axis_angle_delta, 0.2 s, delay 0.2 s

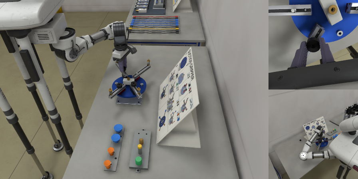R 544 -54 149, 1 0 -100, -42 -91 0, 27. Base. Camera 661 -1060 820, -5 77 -63, 100 2 -5

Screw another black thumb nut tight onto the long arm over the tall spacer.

position: 0.0 0.0 0.0; rotation: 0.00 0.00 -1.00 29.6; gripper: 2.1
base: 0.0 0.0 0.0
